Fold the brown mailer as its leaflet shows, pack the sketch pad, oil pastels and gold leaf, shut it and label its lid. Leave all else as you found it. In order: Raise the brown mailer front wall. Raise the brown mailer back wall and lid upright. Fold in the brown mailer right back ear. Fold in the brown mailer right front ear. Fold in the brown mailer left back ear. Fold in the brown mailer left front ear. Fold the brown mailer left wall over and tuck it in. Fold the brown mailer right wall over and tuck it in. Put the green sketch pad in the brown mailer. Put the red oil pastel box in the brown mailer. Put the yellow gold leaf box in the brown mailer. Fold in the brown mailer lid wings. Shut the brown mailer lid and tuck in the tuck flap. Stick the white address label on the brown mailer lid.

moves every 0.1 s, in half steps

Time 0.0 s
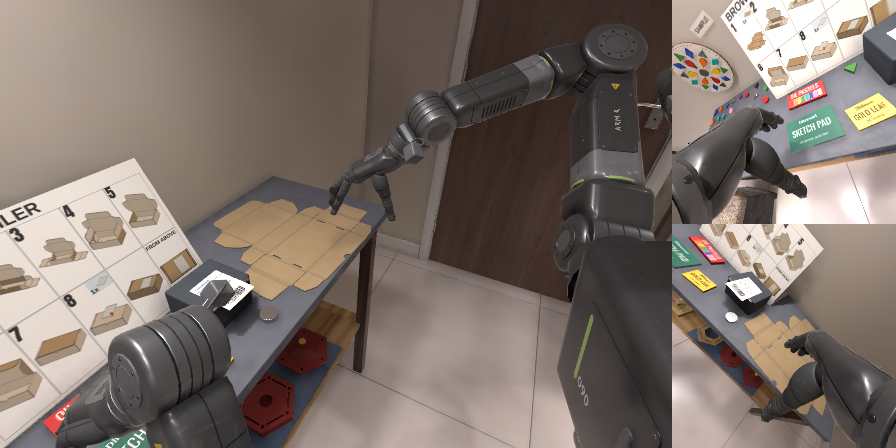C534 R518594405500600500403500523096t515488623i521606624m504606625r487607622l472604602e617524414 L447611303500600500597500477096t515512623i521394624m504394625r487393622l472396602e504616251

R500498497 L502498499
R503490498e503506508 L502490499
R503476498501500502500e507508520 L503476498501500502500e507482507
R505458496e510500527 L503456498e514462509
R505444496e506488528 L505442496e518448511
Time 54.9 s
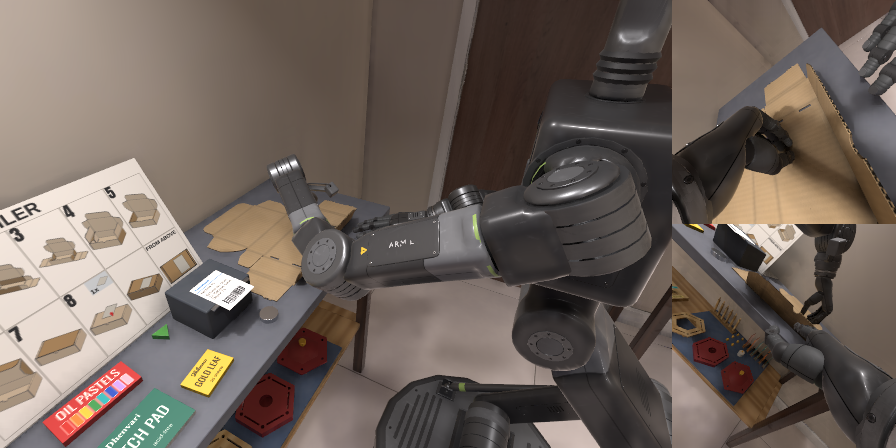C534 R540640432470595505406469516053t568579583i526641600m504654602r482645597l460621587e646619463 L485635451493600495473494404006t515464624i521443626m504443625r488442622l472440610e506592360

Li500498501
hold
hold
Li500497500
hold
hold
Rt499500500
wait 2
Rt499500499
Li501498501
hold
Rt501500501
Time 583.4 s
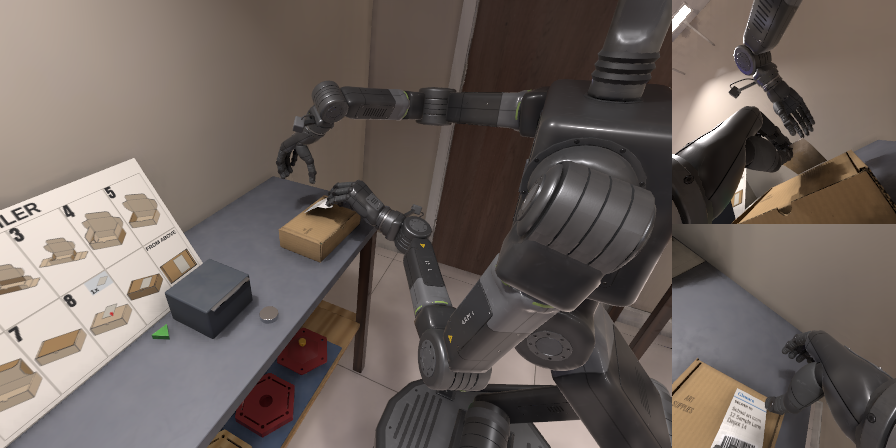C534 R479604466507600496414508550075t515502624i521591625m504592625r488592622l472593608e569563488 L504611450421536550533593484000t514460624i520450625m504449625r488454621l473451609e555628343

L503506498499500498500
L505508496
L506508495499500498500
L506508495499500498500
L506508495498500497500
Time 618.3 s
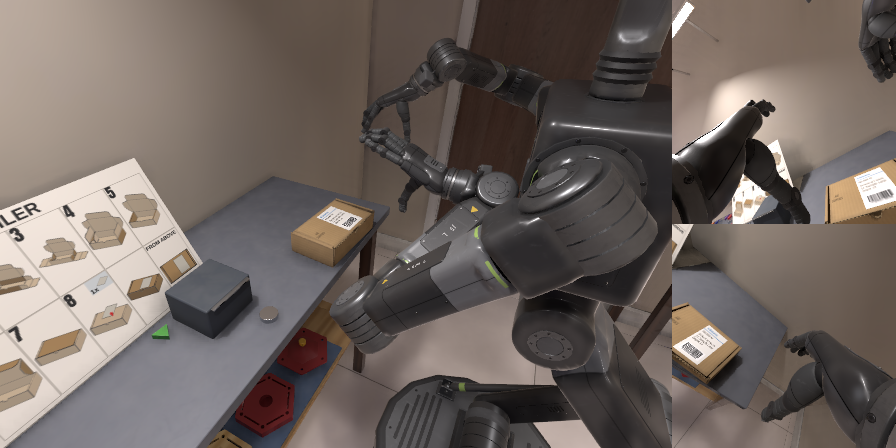C534 R537579480492600504408491539096t515488623i521606624m504606625r487607622l472605602e629554508 L528579417426554540548584475096t515536606i521370607m504370608r487369604l470377586e518609350

hold
hold
hold
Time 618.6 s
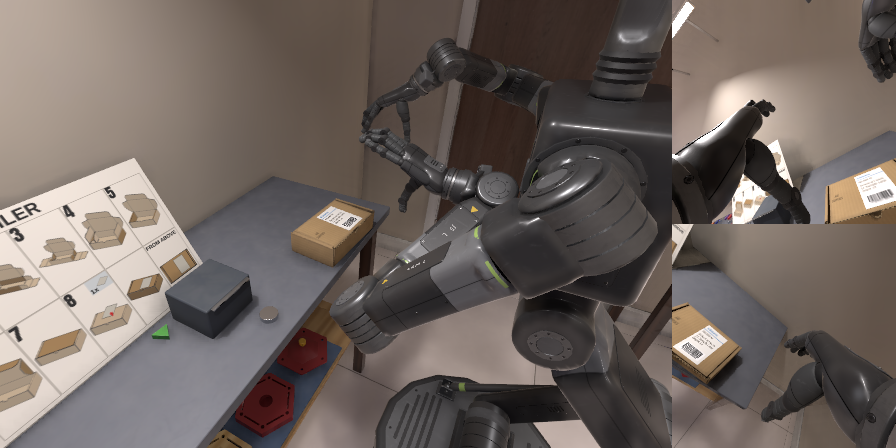C534 R537579480492600504408492539096t515488623i521606624m504606625r487607622l472605602e629554508 L528579417426554540548584475096t515536606i521370607m504370608r487369604l470377586e518609350

hold
hold
hold
hold
hold
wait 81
done
